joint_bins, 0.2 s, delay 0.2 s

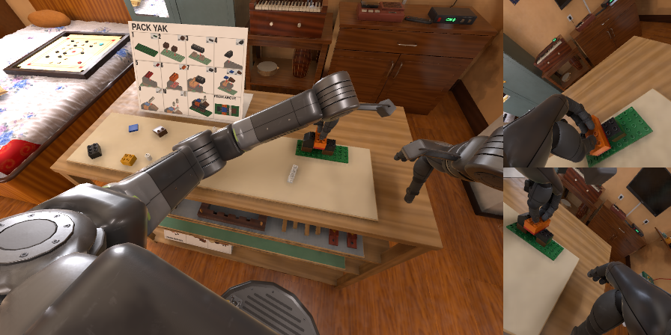R joints 99 47 -100 115 -123 63 -116, 499 -139 111, 0 0 -100, 97 24 0, 96, tips 15 -12 123, 21 106 124, 4 106 125, -13 107 122, -28 104 102. L joints 61 15 -52 94 19 -100 62, 572 73 97, 3 -1 -100, -97 -24 -3, 8, tips 15 -35 123, 23 -57 123, 6 -58 123, -10 -40 65, -21 -39 59. Torso joints 254. Base. Head 28 50. Camera 93 35 534, 51 30 -80, 47 -88 -4

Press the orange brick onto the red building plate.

128 128 128 129 128 128 128 255 128 128 128 128 128 128 128 128 128 128 128 128 128 128 128 131 129 131 133 131 123 126 80 128 130 128 128 125 128 128 126 128 128 128 128 128 128 128 128 128 128 128 128 128
